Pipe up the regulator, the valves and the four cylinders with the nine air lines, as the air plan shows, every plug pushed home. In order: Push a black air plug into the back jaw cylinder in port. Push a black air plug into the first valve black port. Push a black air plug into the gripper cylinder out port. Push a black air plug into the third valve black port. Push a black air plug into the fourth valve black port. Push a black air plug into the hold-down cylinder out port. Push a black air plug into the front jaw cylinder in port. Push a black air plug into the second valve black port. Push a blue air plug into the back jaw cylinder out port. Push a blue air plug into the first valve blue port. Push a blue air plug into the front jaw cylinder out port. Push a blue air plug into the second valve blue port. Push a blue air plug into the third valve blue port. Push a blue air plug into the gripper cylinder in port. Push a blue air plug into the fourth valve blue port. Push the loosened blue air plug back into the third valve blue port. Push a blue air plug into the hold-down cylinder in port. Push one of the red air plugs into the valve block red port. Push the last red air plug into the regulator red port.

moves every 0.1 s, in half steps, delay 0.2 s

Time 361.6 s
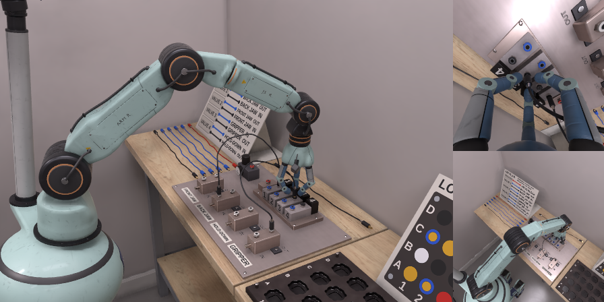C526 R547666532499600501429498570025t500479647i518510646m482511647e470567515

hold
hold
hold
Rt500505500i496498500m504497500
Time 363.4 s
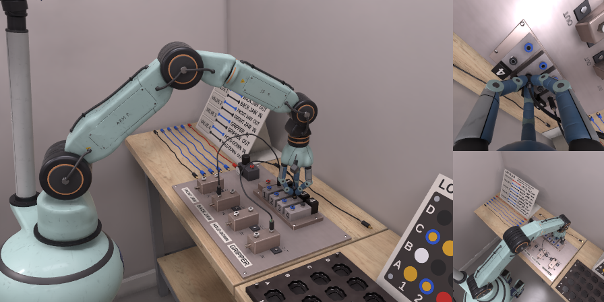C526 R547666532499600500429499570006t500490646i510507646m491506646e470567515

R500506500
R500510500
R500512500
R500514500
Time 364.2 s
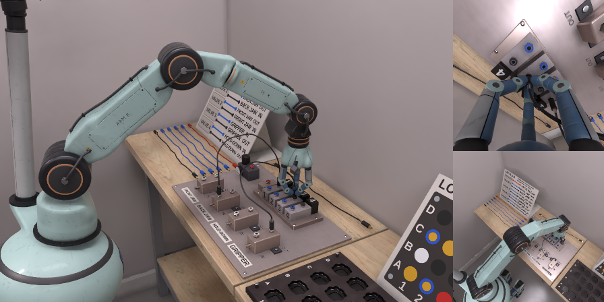C526 R548667532499600500429499570006t500490646i510507646m491506646e471568515

R498518500
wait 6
R498514500
R498508500
R500504500
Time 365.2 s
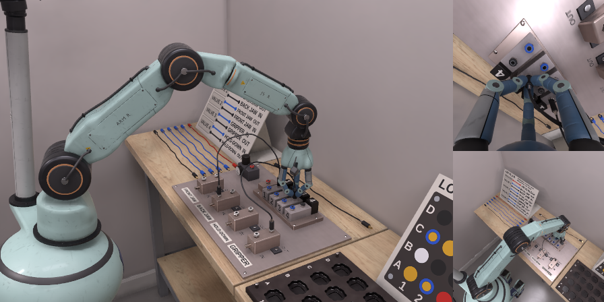C526 R548668532500600501429499570006t500490646i510507646m491505646e471568516

R500500500
R500496500
R500494500
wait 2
R498494500
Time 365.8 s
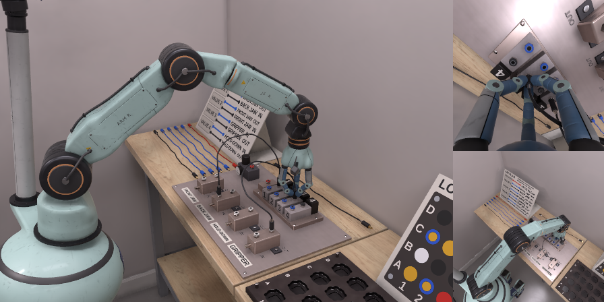C526 R548667532499600500429499570006t500490646i510507646m491505646e471568515

hold
R500494500
hold
hold
R498496500t500524485i471483477m529483476
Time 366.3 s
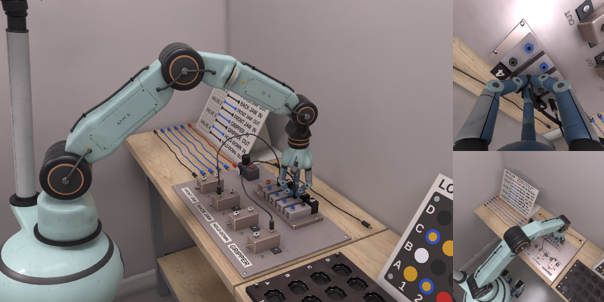C526 R548667532499600500429499570006t500490646i510507646m491505646e471568515

R498498500t500517490i479487484m521488484
Rt500502497i495496495m505497495
Rt500491500i506503500m493504500
R500492500500496500500t500490501i508504501m491505501
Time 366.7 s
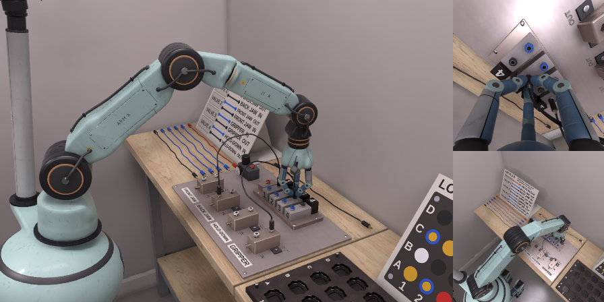C526 R547667532499600500429499570008t500488646i511507646m490506646e471568515

R500480500500492498500t500490501i509504501m491506501
R500472498500488500500t500495501i505502501m495503501
R500468498500484500500t500499500m499501500
R504466498500482500500t500501500i499500500
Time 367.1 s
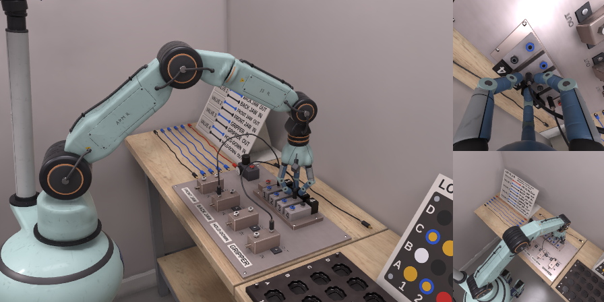C526 R548663532499600500424499565027t500478647i519511646m481511647e469566515

R506464495500484500500
R513466490500488500500t500501500
R521472486500490500500
R526476483500492500500
